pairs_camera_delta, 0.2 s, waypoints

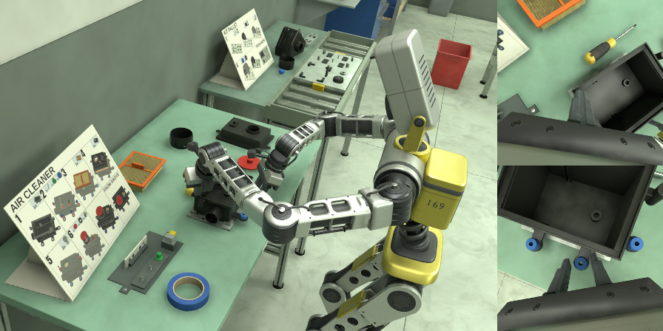R 22 98 1703, -47 77 44, -20 -58 79, 36. L -156 79 1599, -27 52 81, 91 -13 39, 0. Base. Camera 1075, 11 -82 -56

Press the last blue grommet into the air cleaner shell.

R: position x=-1 y=+0 z=+1 rotation rx=+0.0 ry=+0.1 rz=-0.1 | L: position x=-1 y=+8 z=+6 rotation rx=-0.5 ry=-0.3 rz=-0.9 grip=+1 | base forward=+0 left=+0 turn_left=+0.0
